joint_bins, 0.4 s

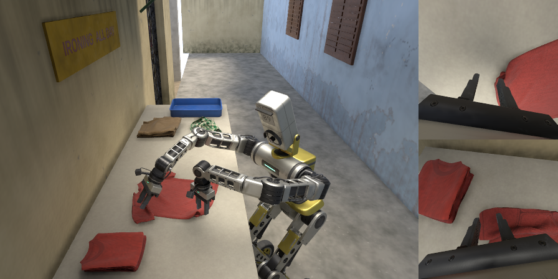R joints 109 24 -114 59 -90 59 42, 692 -205 87, 57 -5 -82, -8 -100 0, 36. L joints 108 4 -98 70 -70 90 73, 476 -28 80, 0 -1 -100, 16 -99 1, 40. Torso joints 232. Base. Camera 979 819 923, -48 -75 -45, -84 54 -1

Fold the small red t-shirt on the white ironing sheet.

107 113 131 93 130 116 113 88 112 123 127 127 119 114 90 72 128 128 128 128
